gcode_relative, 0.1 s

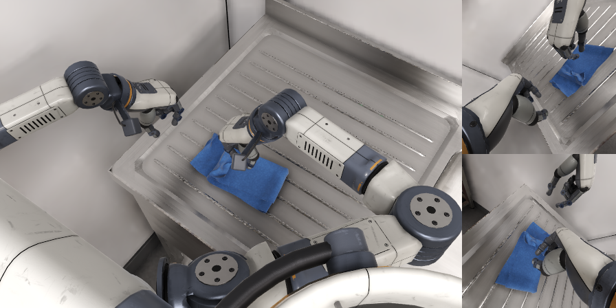R 379 -251 73, -11 -12 -99, 68 71 -16, 0, tips 15 36 123, 16 58 124, 6 44 74, -10 40 66, -21 39 59. L 469 -100 106, -2 1 -100, -50 86 2, 17, tips 15 -24 124, 15 -69 125, 7 -44 75, -10 -40 66, -21 -39 59. Camera -58 -207 846, 51 -2 -86, -13 -99 -5

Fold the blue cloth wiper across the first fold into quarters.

T1 G91 G1 X-5.6 Y-6.2 Z-2.2 A2.5 B-2.4 C0.2 S0.0
T1 M100 (thumb) 0.4 1.5 -0.2
T1 M100 (index) 0.4 -1.6 -0.3
T2 G91 G1 X-1.5 Y-11.7 Z-2.8 A0.1 B0.1 C1.6 S17.6
